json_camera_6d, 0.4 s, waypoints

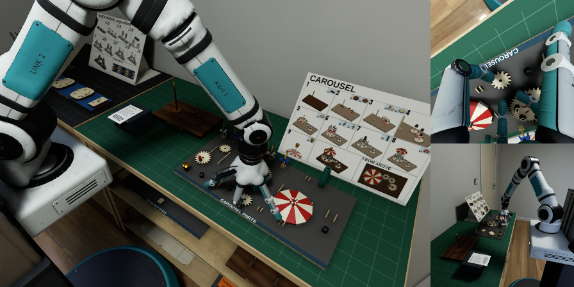R 89 147 757, -1 74 67, 49 -58 65, 52, tips 0 -34 136, 110 -35 132, 20 28 136, -20 28 135, -113 -37 129. Base. Camera 644, 1 -76 -65
{"arm": {"position": [0.089, 0.147, 0.757], "rotation": [-0.869, -0.338, 0.361, 0.495, -0.580, 0.648], "gripper": 0.052, "thumb": [0.000, -0.034, 0.136], "index": [0.110, -0.035, 0.132], "middle": [0.020, 0.028, 0.136], "ring": [-0.020, 0.028, 0.135], "little": [-0.113, -0.037, 0.129]}, "base": [0.000, 0.000, 0.000]}

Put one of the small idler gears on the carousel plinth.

{"arm": {"position": [0.092, 0.158, 0.760], "rotation": [-0.869, -0.334, 0.364, 0.494, -0.577, 0.650], "gripper": 0.053, "thumb": [0.000, -0.034, 0.136], "index": [0.113, -0.037, 0.128], "middle": [0.020, 0.028, 0.136], "ring": [-0.020, 0.028, 0.135], "little": [-0.113, -0.037, 0.129]}, "base": [0.000, 0.000, 0.000]}
